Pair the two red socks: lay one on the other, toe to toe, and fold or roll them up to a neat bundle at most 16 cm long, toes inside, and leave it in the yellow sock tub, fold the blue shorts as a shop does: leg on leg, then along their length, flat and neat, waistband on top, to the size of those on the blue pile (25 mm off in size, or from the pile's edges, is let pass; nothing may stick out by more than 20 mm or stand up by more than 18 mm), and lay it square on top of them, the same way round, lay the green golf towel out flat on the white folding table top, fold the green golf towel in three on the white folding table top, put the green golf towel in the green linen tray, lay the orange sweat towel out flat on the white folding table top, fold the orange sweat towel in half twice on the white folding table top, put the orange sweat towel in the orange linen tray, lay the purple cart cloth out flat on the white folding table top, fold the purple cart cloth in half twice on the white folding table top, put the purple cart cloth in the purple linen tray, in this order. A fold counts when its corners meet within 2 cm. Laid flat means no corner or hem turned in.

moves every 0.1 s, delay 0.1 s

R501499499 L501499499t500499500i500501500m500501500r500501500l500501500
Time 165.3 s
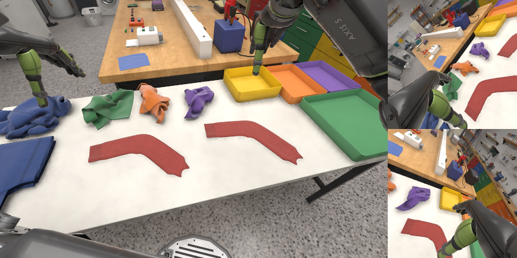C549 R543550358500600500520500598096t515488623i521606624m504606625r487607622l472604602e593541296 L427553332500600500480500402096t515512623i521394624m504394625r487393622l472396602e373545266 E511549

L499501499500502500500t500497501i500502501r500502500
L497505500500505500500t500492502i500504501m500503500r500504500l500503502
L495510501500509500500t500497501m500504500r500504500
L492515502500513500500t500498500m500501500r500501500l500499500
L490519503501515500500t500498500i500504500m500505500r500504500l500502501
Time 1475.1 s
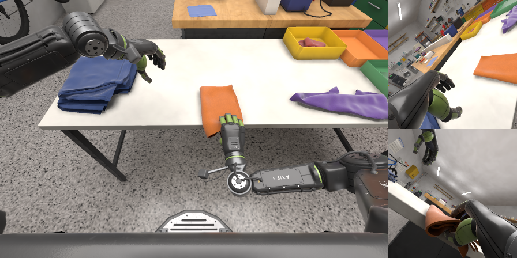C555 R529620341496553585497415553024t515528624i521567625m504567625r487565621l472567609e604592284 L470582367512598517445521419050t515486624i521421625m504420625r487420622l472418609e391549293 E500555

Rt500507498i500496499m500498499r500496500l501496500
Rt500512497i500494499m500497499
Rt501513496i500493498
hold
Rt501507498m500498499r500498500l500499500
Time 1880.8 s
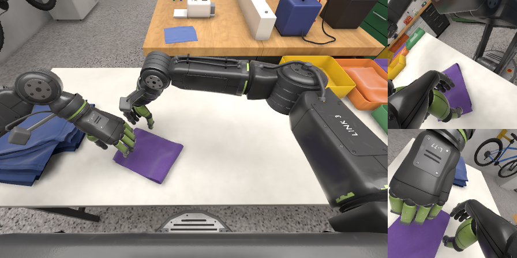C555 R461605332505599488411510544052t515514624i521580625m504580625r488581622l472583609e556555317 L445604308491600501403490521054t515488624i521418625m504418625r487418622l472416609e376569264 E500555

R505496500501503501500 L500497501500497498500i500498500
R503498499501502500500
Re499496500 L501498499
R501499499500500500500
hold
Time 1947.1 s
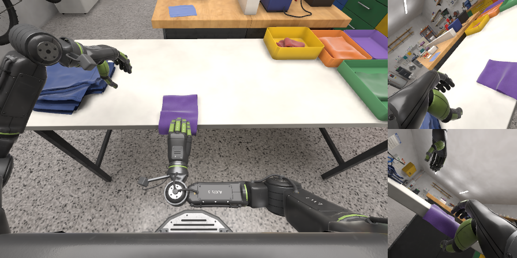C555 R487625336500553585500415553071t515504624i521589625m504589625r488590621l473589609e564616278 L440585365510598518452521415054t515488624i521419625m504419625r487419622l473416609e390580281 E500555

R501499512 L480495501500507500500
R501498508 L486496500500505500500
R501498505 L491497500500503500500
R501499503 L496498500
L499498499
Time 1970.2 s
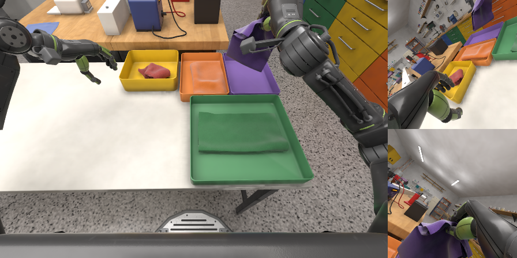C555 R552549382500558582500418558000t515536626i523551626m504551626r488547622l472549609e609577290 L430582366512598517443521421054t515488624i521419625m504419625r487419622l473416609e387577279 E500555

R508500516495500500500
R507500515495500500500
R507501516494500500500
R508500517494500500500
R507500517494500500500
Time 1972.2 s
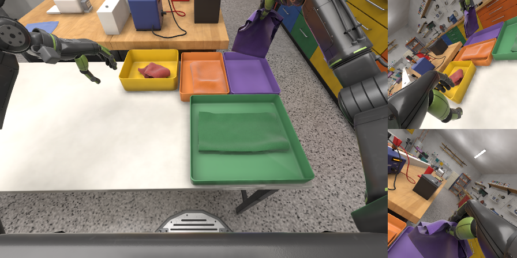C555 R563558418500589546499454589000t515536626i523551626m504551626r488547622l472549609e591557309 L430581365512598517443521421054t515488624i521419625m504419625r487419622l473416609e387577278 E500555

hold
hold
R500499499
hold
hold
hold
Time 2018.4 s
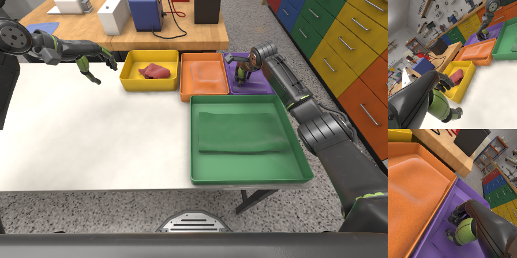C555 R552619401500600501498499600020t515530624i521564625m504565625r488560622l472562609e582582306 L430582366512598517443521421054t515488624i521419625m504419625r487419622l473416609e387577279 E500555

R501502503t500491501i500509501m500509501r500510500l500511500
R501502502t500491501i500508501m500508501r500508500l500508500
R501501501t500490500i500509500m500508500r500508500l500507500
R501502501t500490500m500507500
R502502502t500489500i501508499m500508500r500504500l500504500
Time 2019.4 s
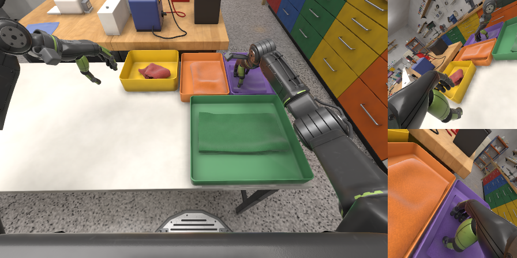C555 R553619404500600501498499600055t515513624i522583625m504582625r488579622l472581609e579579307 L430582365512598517443521421054t515488624i521419625m504419625r487419622l473416609e387577278 E500555

Rt501517499i499491500m500495500
Rt501515498r500499500
Rt501512498i500493500m500495500r500497500l500498500
Rt500509498i500493499m500495499r500495500l500496500
Rm500495499r500495500l500495500
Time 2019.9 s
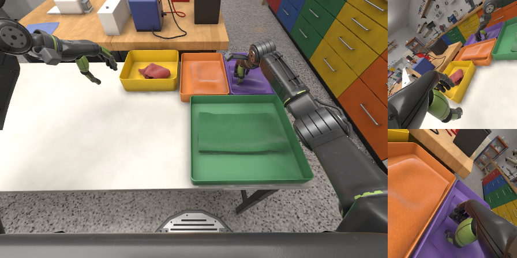C555 R552619404500600501498499600032t516529622i521574625m504577625r488576622l472577609e579580307 L430582365512598517443521421054t515488624i521419625m504419625r487419622l473416609e387577278 E500555

Rt500505499i500495499m500495499r500495500l500495500
Ri500496500m500496500r500496500
Rt500501500r500497500l500497500
Rt500498502i500499501r500497500l500497500
Rt499496502m500499501r500497500
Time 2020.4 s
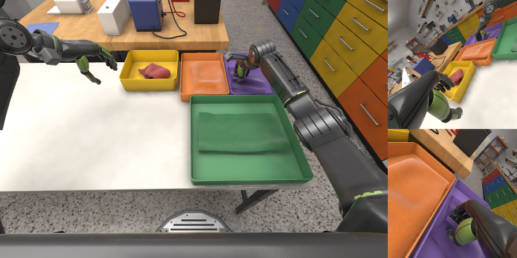C555 R552619404500600501498499600018t516536621i521567624m504571624r488569622l472571609e579580307 L430582365512598517443521421054t515488624i521419625m504419625r487419622l473416609e387577278 E500555

Rt499495502i500501500l501498500
Rm500499501r500497500l501497500
Ri500501500
Rt500497501l500498500
Rt500497501
Rt500497501
R501502498501500500500
Rt500496501i500502501m500501500r500501500l500501500
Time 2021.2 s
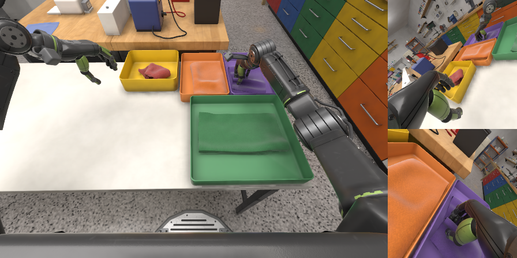C555 R553619404500600501498499600023t515531624i521568625m504570625r488564622l473566609e579580307 L430582365512598517443521421054t515488624i521419625m504419625r487419622l473416609e387577278 E500555

R501502497t500490501i500507501m500505500r500508500l500508501
R501502497t500482501i500512500m500511500r500511500l500515500
R502502497t500480501i500513500m500512500r500516500l500514500
R502502497t500482500i500511500m500510500r500512500l501510499
Rt500485500i500505500m500505500r500509500l500506499
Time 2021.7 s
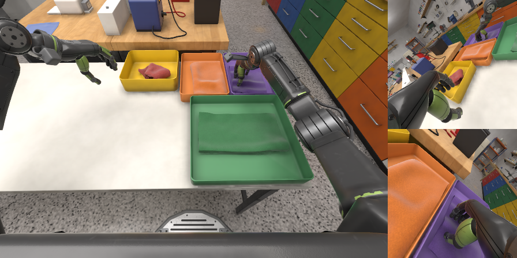C555 R552619403500600502498498600044t515520624i521579625m504579625r488575622l472579610e580580307 L430582365512598517443521421054t515488624i521419625m504419625r487419622l473416609e387577279 E500555

Rt500488499l500504500
hold
Rl500501500
hold
Rt500501501i500499500m500499500r500494500l500494500
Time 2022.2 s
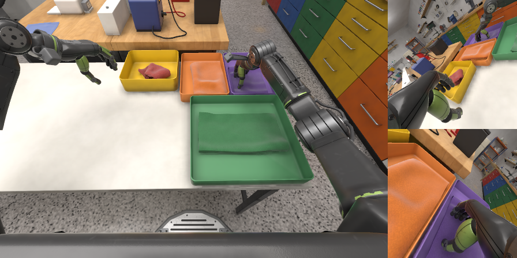C555 R552619403500600502498498600061t515507624i521583625m504583625r488584622l472585609e580580307 L430582365512598517443521421054t515488624i521419625m504419625r487419622l473416609e387577278 E500555

R501499499t500503501
R501495498
R502489499
R502482499t500502500i500499500r500499500l500499500
R504477498t500501500i500501500m500501500r500506500l500504500
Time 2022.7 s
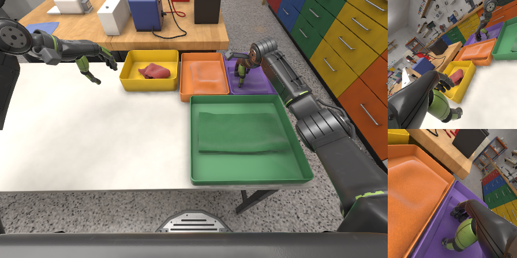C555 R553616403500600502498498600057t515510624i521582625m504582625r488578622l472580609e580580307 L430582365512598517443521421054t515488624i521419625m504419625r487419622l473416609e387577278 E500555

R501499499
R499509499l500504500
Rl500503500
hold
hold
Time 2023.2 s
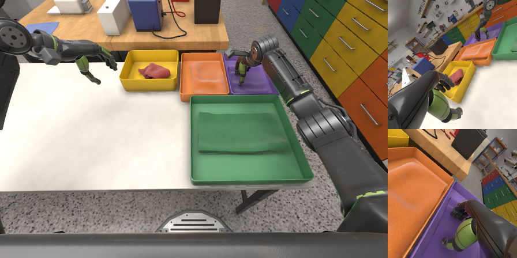C555 R553615403500600502498498600057t515511624i521583625m504583625r488584622l472586610e580579307 L430582365512598517443521421054t515488624i521419625m504419625r487419622l473416609e387577278 E500555

R501498499
R502493499
R504487498
R506482497501499500500
R508479497501498500500
R511480497501498500500
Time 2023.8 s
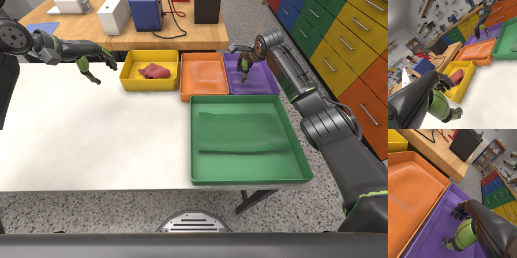C555 R555608402500600503497497600057t515511624i521583625m504583625r488584622l472586610e583577307 L430582365512598517443521421054t515488624i521419625m504419625r487419622l473416609e387577278 E500555

R514484497501498500500
R517488496501498500500
R520490496501498500500
R522493496500497501500
R524494495500497501500
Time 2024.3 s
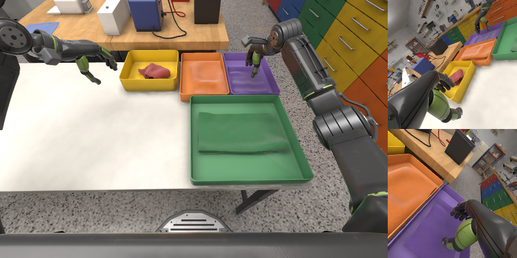C555 R563602401500600504493496600057t515511624i521583625m504583625r488584622l472586610e588576305 L430582365512598517443521421054t515488624i521419625m504419625r487419622l473416609e387577278 E500555

R527494495501497500500
R528495495501497500500
R529495495500497500500
R528496495500497500500
R528497495500496500500
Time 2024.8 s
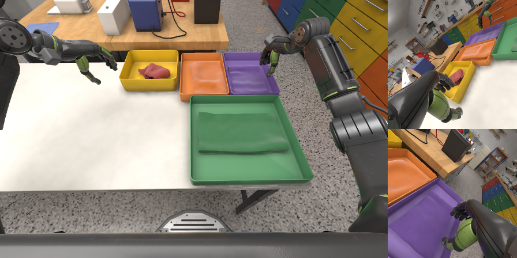C555 R578600399499600505487495599057t515511624i521583625m504583625r488584622l472586610e595575302 L430582365512598517443521421054t515488624i521419625m504419625r487419622l473416609e386577278 E500555

R528498495500496500500
R526498495501497500500
R525499495501497500500
R525501494500497500500
R526501494500497500500
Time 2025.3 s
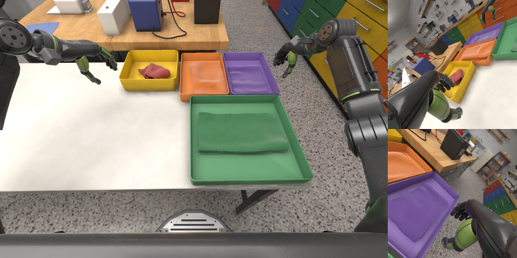C555 R592600397499600506480494598057t515511624i521583625m504583625r488584622l472586610e601573299 L430582365512598517442521421054t515488624i521419625m504419625r487419622l473416609e386577278 E500555

R525502494500496500500
R525503494500496500500
R524503495500497500500
R524503495500497500500
R522503495500497500500
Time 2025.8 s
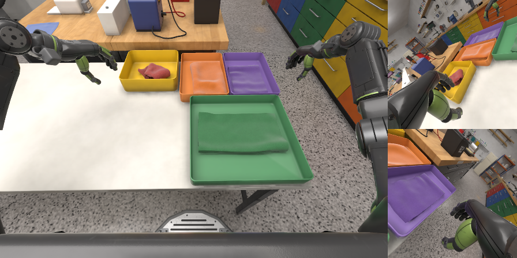C555 R606602394499600505474495596057t515511624i521583625m504583625r488584622l472586610e605572297 L430582365512598517442521421054t515488624i521419625m504419625r487419622l473416609e386577278 E500555

R518503495500497500500
R512503496500498500500
R508502497
R504500498500499500500
hold
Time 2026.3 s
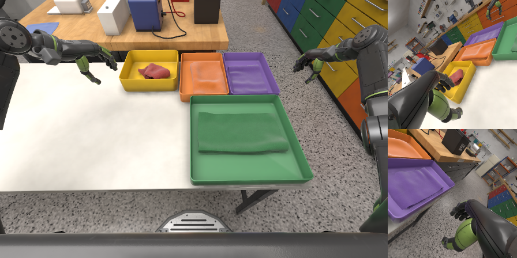C555 R613604393498600505470495595057t515511624i521583625m504583625r488584622l472586610e606570297 L430582365512598517442521421054t515488624i521419625m504419625r487419622l473416609e386577278 E500555

hold
hold
hold
R496498499t500499500m500501500
R492497500500499500500t500498500i500501500r500501500l500501500
R488495500500497499500
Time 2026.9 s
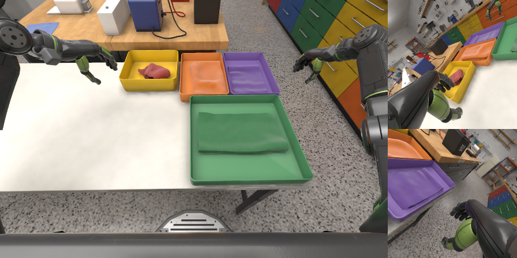C555 R612603393498600505470495595058t515510624i521583625m504583625r488584622l472586610e606569297 L430582365512598517442521421054t515488624i521419625m504419625r487419622l473416609e386577278 E500555

R485494500501497500500t500498500i500502500m500502500r500502500l500502500
R482494499501497500500
R481494498500496500500t500498500i500503500m500503500r500502500l500502500e500501500
R481495499500496500500e499500501
R482495499501496500500t500497500i500503500m500502500r500503500l501502499e497501502
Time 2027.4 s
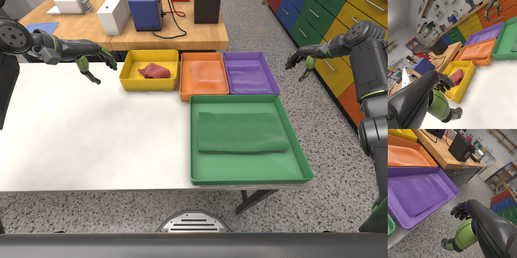C555 R604601393498600505463495593063t515508624i521586625m504586625r488586622l472589609e605570297 L430582365512598517442521421054t515488624i521419625m504419625r487419622l473416609e386577278 E500555

R481496499501496501500e496502502
R481497499501496501500t500497500i500502500m500502500r500503500l500502499
R481498499500495500500
R481497499500495500500t500497500i500502500m500503500r500502500l499505498
R480498499500495500500i500502500
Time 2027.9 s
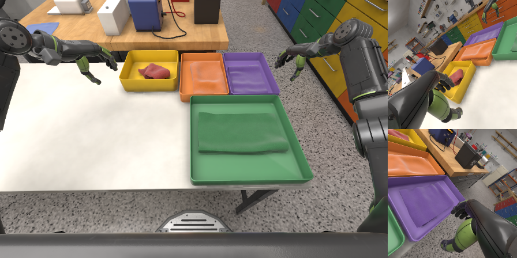C555 R593600393498600506456493589069t515505625i521589625m504589625r488590622l473587610e604572297 L430582365512598517442521421054t515488624i521419625m504419625r487419622l473416609e386577278 E500555

R479500499501495500500t500497500i500503500m500504500r500503500l499507498
R478500498501494500500i500503500
R476500497500493501500t500496500i500504500m500504500r500504500l499507498
R475501497500493501500
R476502498501493500500t500496500i500503500m500503500r500504500l500504498
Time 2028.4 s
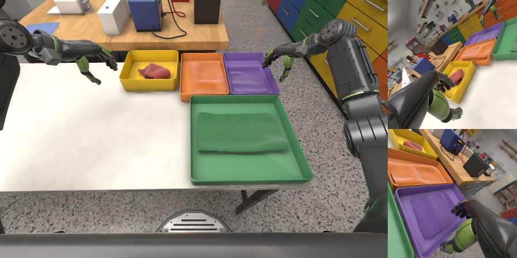C555 R581600393496600506446492584078t515500625i521593625m504594625r488594622l472594607e601574299 L430582365512598517442521421054t515488624i521419625m504419625r487419622l473416609e386577278 E500555

R479503498501494500500l500502499
R481503498500494501500i500502500m500502500l500502499
R485504497500495501500
R489505497500497500500
R494508498
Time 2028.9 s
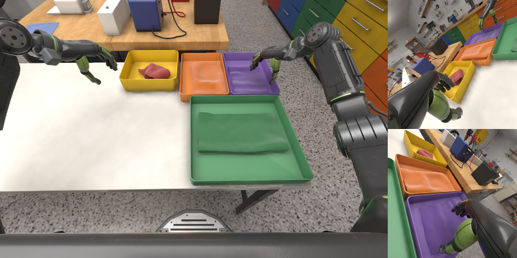C555 R571603392495600507437492578084t515497625i521596625m504596625r487597622l472598606e597576300 L430582365512598517443521421054t515488624i521419625m504419625r487419622l473416609e387577278 E500555

R498511498
R500516498l500499500
R501518499
R501517499l500501500
R500513498l500501500
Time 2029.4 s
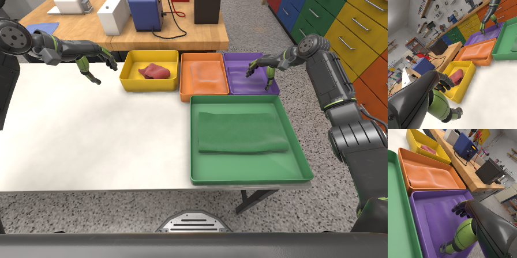C555 R569611392495600506437492577084t515497625i521597625m504596625r487597622l472597606e596580299 L430582365512598517443521421054t515488624i521419625m504419625r487419622l473416609e386577278 E500555

R500509498
R501505499
R501502499
hold
hold
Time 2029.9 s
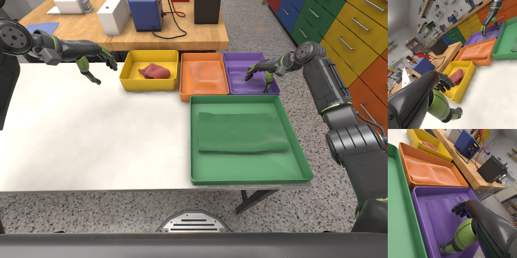C555 R569615391495600507437492577084t515497625i521597625m504596625r487597622l472598606e596582298 L430582365512598517443521421054t515488624i521419625m504419625r487419622l473416609e386577278 E500555

hold
R500499499
R500500499
R501502499500499501500
R501503499
R501502499
R501502499
R501502499
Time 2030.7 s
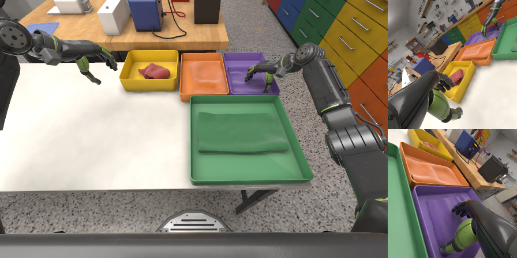C555 R570617391494600506436491577084t515497625i521597625m504596625r487597622l472598606e596582298 L430582365512598517443521421054t515488624i521419625m504419625r487419622l473416609e386577278 E500555

hold
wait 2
R500499499
R500500499
hold
R500500499
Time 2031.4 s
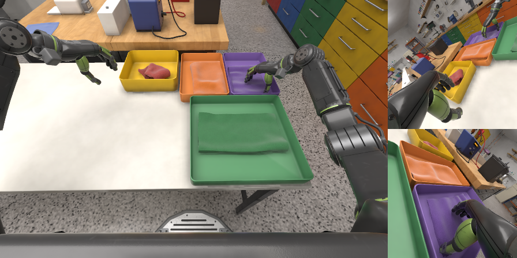C555 R570618392494600506436491577084t515497625i521597625m504596625r487597622l472598606e596583298 L430582365512598517442521421054t515488624i521419625m504419625r487419622l473416609e386577278 E500555

hold
R500500499
hold
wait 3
R500499500
R500500501
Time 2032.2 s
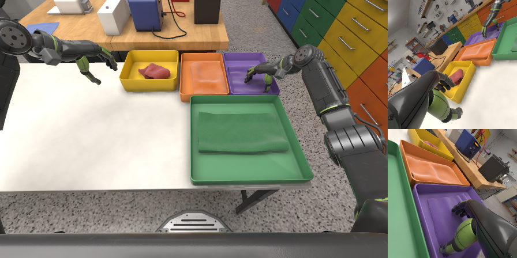C555 R570618392494600506436492577084t515497625i521597625m504596625r487597622l472598606e595583298 L430582365512598517443521421054t515488624i521419625m504419625r487419622l473416609e386577278 E500555

R500500502
hold
R501499501
R501499501
R501500502
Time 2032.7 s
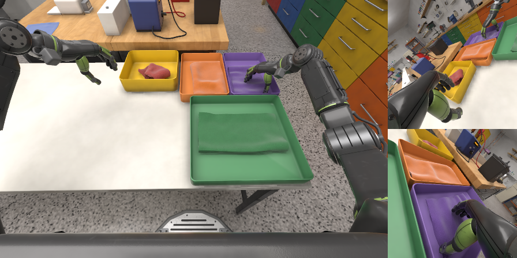C555 R570618393494600506436492577085t515497624i521597625m504596625r487597622l472598606e594582299 L430582365512598517443521421054t515488624i521419625m504419625r487419622l473416609e387577278 E500555

Rt501500500
R500499501
hold
R500499500
Rt500501500
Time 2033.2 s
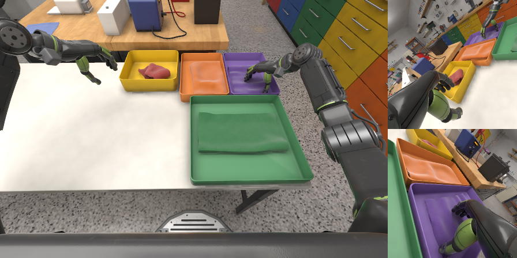C555 R570618394495600506436492577086t516496624i521597625m504596625r487597622l472598606e593581300 L430582365512598517443521421054t515488624i521419625m504419625r487419622l473416609e387577278 E500555

hold
Rt499501500
R500496499t499501500
R500492499
R501486499
R501481499
R501477499
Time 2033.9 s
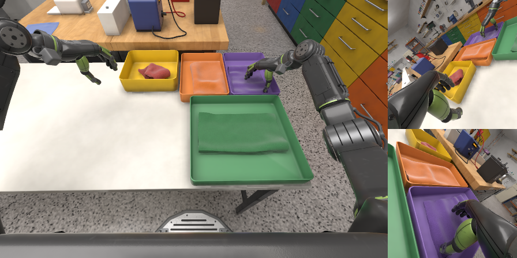C555 R570613394494600506436491577084t515497624i521597625m504596625r487597622l472598606e594580300 L430582365512598517442521421054t515488624i521419625m504419625r487419622l473416609e386577278 E500555

R501474500
R501476500
R502482500
R506488499500501500500
R513490498500504500500
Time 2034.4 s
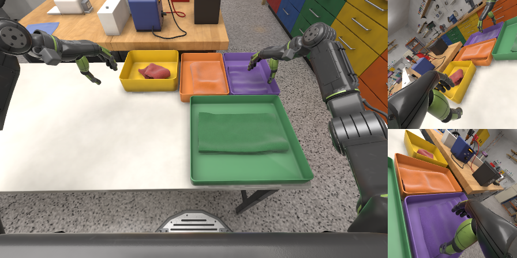C555 R571603394494600507436491577084t515497624i521597625m504596625r487597622l472598606e595576302 L430582365512598517443521421054t515488624i521419625m504419625r487419622l473416609e387577278 E500555

R520492497500506500500
R525494497500507500500
R528495497499508500500
R529496498499508500500
R529497498500508499500
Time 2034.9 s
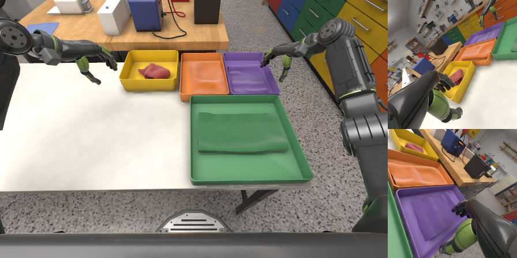C555 R583600394495600506447492584084t515497624i521597625m504596625r487597622l472598606e599574300 L430582365512598517442521421054t515488624i521419625m504419625r487419622l473416609e386577278 E500555

R527498498500507499500
R525499499500506500500
R524499499500506500500
R524500499500506499500
R523501499500506499500
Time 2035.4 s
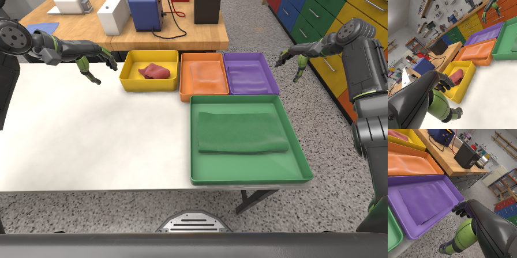C555 R599600393497600506459493591084t515497624i521597625m504596625r487597622l472598606e604572297 L430582365512598517442521421054t515488624i521419625m504419625r487419622l473416609e386577278 E500555

R522503499500505500500
R523504499499505500500
R522504499499505500500
R518504499500504499500
R514504499500503499500
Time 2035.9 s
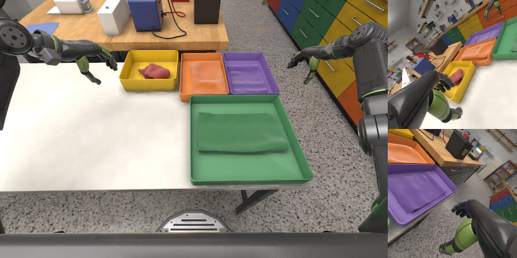C555 R609603393498600505467494594084t515497624i521597625m504596625r487597622l472598606e605570297 L430582365512598517442521421054t515488624i521419625m504419625r487419622l473416609e386577278 E500555

R510502498500502500500
R506501499
hold
hold
hold
hold
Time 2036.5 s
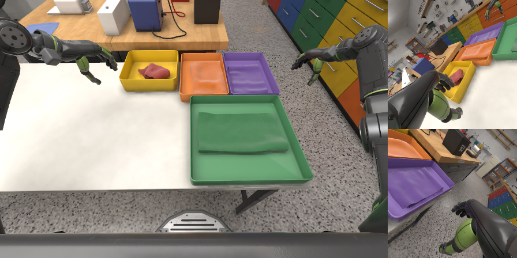C555 R613604394498600505469494595084t515497624i521597625m504596625r487597622l472598606e605569298 L430582365512598517442521421054t515488624i521419625m504419625r487419622l473416609e386577278 E500555

hold
R499493494501501500500t500498500i500502500m500502500r500503500l500502499 L500497496500499500500t500506500i500494500m500494500r500494500l500494500
R498488489501502500500t500495500i500505500m500506500r500506500l500504498 L500496493501498500500l500495500
R496483484502503501500t500494500i500504500l500504498 L500494490501496499500t500514500i500486500m500486500r500486500l500488497
R494479480503503501500i500504499m500505500r500504500l500503498 L499493488501495499500t500505500i500496500m500496500r500495500l500497499
R492477477503503501500t500496499i500504499m500504500r500504500l500503498e520505477 L499492487501495499500t500514500i500487500m500487500r500486499l499489495
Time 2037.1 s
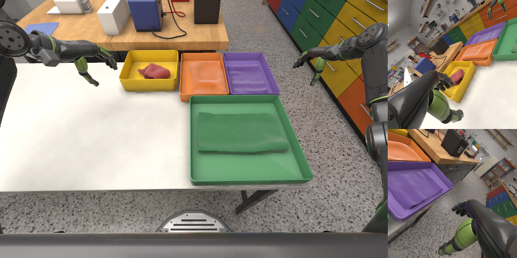C555 R612600390498600507472492596094t515493624i521601625m504601625r487602622l472601604e609572292 L430581363512598518445522419068t515494624i521411626m504412625r487411622l473410609e385577276 E500555

R491477476503503501500t500496499i500505499m500504500r500504500l500503498 L499491487502495499500t500506500i500495500m500495500r500495499l500496498
R491478475503503501500t500497499l500501500 L499492487501494500500t501513498i500488498m500486500r500490500l499490495
R490479475503502501500 L499492487501494500500r500493500l500494497
R489480475503502501500l500500501 L499492487501494499500
R487480475503502501500l500501500 L499492487501495499500r500496500
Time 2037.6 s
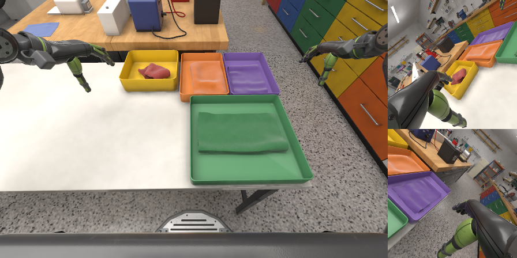C555 R608588377498599514477486596096t515488623i521605624m504606625r487607622l472604603e619574279 L429577357511597522455524414096t515510624i521396624m504396626r487397622l472397603e381576270 E500555

R485481475503502501500 L499492488501495499500i500499500
R483483475503502501500 L499493488501495500500
R482484475502502501500 L499493488501495500500
R481483475502502501500 L499492488501495499500
R481484475503502501500 L499493488501494500500
